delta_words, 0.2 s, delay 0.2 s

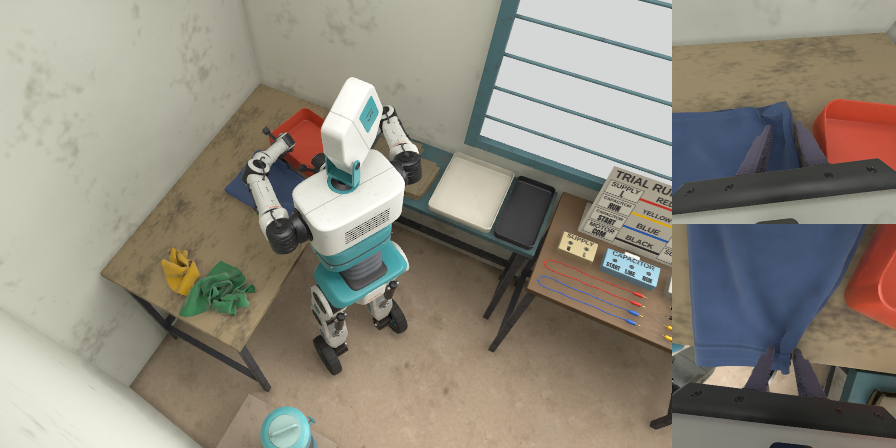R -119 1765 1184, 0 100 0, 48 0 88, 34. L -385 1760 1432, -46 80 39, 50 -12 85, 42. Base. Camera 2596, -4 85 52, 100 4 0

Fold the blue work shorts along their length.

R up 38 away 2 open 7 L right 10 up 42 near 9 tipaway 0 open 6 B500500500
